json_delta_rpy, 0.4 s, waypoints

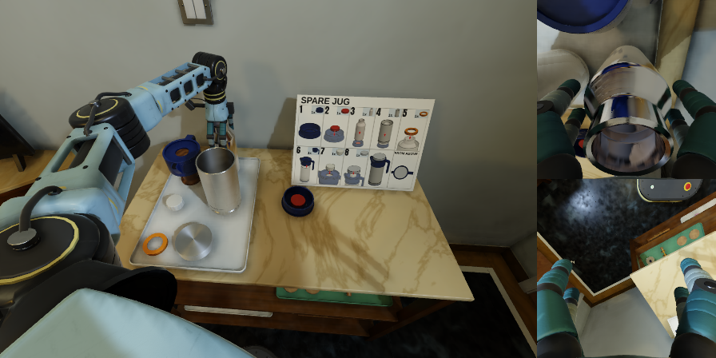R 365 -302 319, 0 0 -100, 0 100 0, 112, tips 19 -66 131, 19 66 131, -19 66 131, -19 -66 131. L 541 511 160, 0 0 -100, 87 49 0, 98, tips 19 57 131, 19 -57 131, -19 -57 131, -19 57 131. Base. Head 34 48. Camera 119 45 636, 55 37 -74, 56 -83 0

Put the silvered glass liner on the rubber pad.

{"right": {"position": {"x": -0.3, "y": -0.5, "z": -0.1}}, "left": {"position": {"x": 0.2, "y": 0.0, "z": -2.0}, "rotation": {"roll": -0.2, "pitch": -0.1, "yaw": -0.8}, "grip": 0.78, "thumb": {"thumb_x": 0.0, "thumb_y": -6.0, "thumb_z": 0.0}, "index": {"index_x": 0.0, "index_y": 5.0, "index_z": 0.0}, "middle": {"middle_x": 0.0, "middle_y": 5.0, "middle_z": 0.0}, "ring": {"ring_x": 0.0, "ring_y": -5.0, "ring_z": 0.0}}}
